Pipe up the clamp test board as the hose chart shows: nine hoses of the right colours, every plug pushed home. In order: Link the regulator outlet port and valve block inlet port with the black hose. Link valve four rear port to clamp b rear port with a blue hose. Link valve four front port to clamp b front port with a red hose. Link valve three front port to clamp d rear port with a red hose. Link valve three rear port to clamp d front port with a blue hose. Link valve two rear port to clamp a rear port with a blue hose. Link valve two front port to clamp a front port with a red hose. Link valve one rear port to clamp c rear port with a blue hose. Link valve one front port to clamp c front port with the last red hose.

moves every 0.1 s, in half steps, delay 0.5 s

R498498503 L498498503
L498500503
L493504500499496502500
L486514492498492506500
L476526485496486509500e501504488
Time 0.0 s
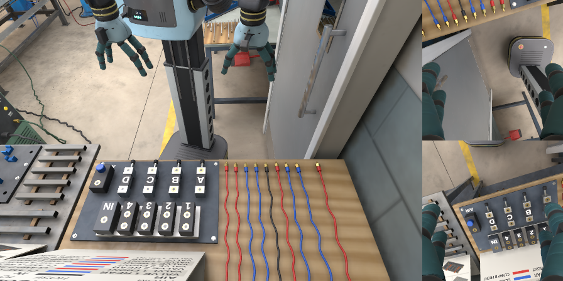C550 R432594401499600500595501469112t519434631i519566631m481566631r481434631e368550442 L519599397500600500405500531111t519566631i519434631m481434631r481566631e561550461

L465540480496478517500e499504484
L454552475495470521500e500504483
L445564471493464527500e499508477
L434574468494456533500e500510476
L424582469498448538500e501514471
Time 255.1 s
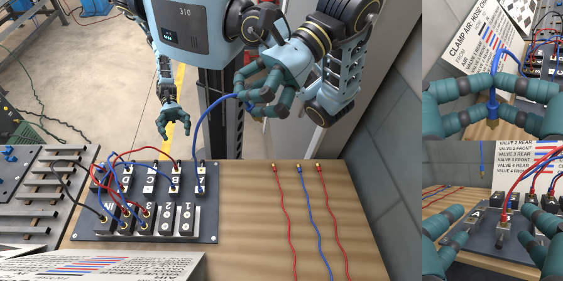C550 R458656392525503403403500475062t518461631i519539631m481539631r481462631e430627516 L505568325424550459474534590000t519507608i519492607m481489608r481512608e568610370

L442504557485548504500
L446504555485544507500
L449506552488542506500
L455506547490536507500
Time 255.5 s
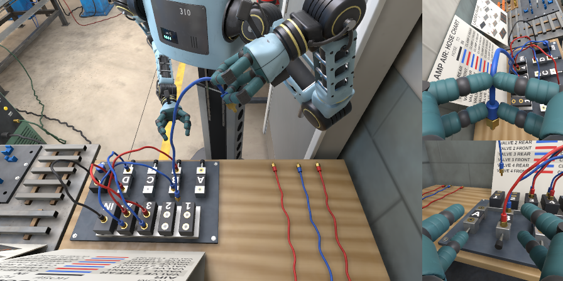C550 R458656392525503403403500475062t518461631i519539631m481539631r481462631e430627516 L495568333416548475497542591000t519507608i519492607m481489608r481512608e566611368

L461506541491532506500
L466508537493528507500
L469506534494526505500
L469506534495524507500
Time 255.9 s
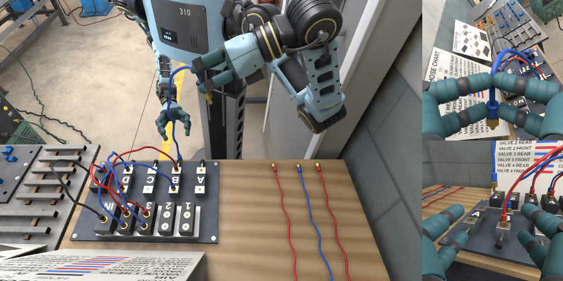C550 R458656392525503403403500475062t518461631i519539631m481539631r481462631e431627516 L486569343411545495520551584000t519507608i519493607m481489608r481512608e563612366

L471506531495522507500
L479504522497516505500
hold
hold
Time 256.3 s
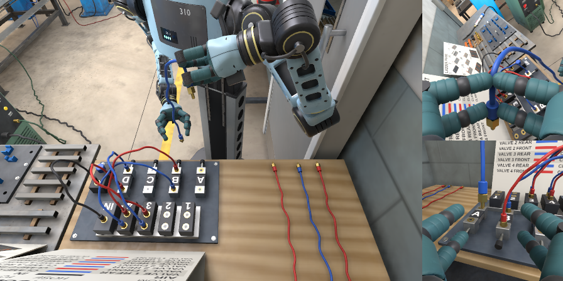C550 R458656392525503403403500475062t518461631i519539631m481539631r481462631e430627516 L479570351410542510534556575000t519507608i519493607m481489608r481512608e559614365

L499500504
hold
hold
hold
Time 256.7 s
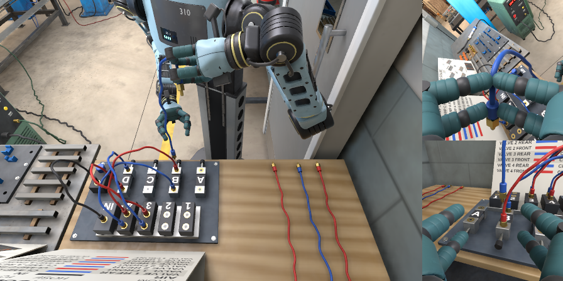C550 R458656392525503403403500475062t518461631i519539631m481539631r481462631e430627516 L474571356410539521542560568000t519507608i519493607m481489608r481512608e556615364

hold
hold
hold
hold
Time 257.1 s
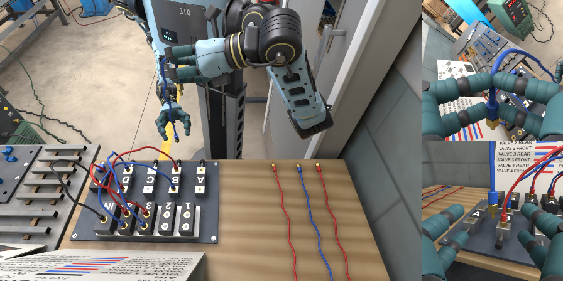C550 R458656392525503403403500475062t518461631i519539631m481539631r481462631e430627516 L474571356410539522542560568000t519507608i519493607m481489608r481512608e556615364

hold
hold
hold
hold
